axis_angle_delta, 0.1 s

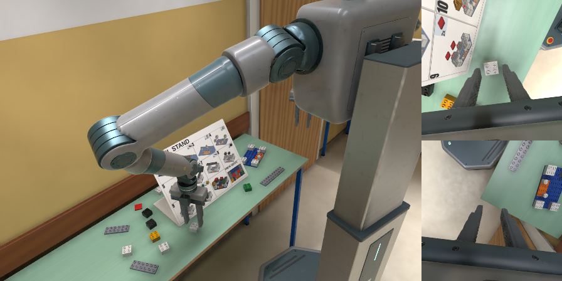R 362 -200 209, 0 0 -100, 83 56 0, 39. L 262 446 45, 0 0 -100, -76 -65 0, 46. Base. Camera -449 701 853, 76 -39 -52, -49 -87 -8

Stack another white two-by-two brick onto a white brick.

right position: 0.0 0.0 0.0; rotation: 1.00 0.02 0.00 0.1; gripper: 3.9
left position: 0.1 0.1 -0.5
base: 0.0 0.0 0.0
